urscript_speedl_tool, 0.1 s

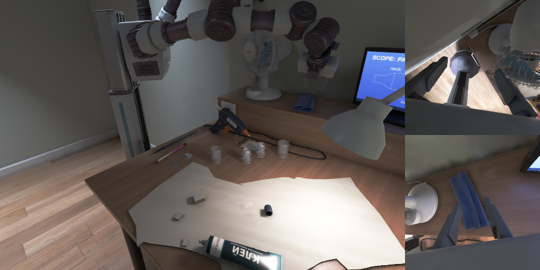R 396 227 811, 27 80 54, 78 14 -61, 46. L 197 30 1157, 0 100 0, -1 0 -100, 104. Camera 428, -3 44 90, 100 7 0

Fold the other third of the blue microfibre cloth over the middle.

speedl(in_tool([-0.001, 0.005, 0.003, 0.00, 0.00, 0.00]), a=5) # right
rq_move(143) # right
speedl(in_tool([0.005, 0.000, 0.002, 0.00, 0.00, 0.00]), a=5) # left
rq_move(0) # left
